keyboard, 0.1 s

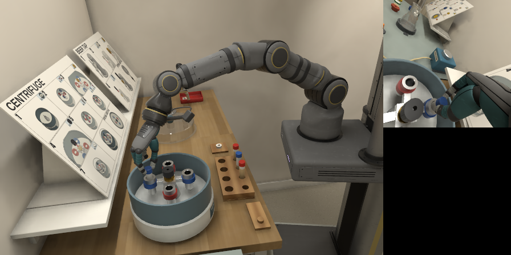R -146 406 560, -3 100 -3, -66 -4 -75, 7, tips 13 25 104, 13 52 105, 5 38 53. Base. Camera 563, -4 47 88, 100 9 0

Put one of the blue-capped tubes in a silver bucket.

> f2 x7
